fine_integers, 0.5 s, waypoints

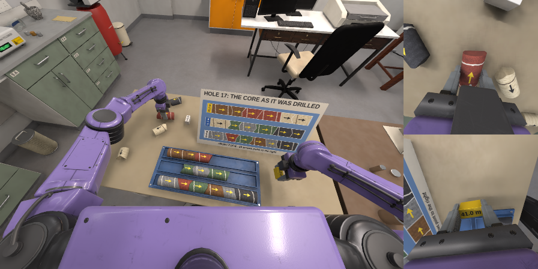R 284 -353 87, 0 0 -100, -100 7 0, 46. L 663 225 34, 0 0 -100, -100 7 0, 46. Base. Head 0 59. Camera 120 0 694, 51 0 -86, 0 -100 0
28373,-35338,8653,-21410,22977,-45,4648,66349,22522,3391,-21369,22999,-34,4598,0,0,0,17,10293

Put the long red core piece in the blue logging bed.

28285,-35353,8687,-21400,22969,-62,3432,62264,21484,9203,-21302,23133,23,3383,-1,-1,-2,20,10289
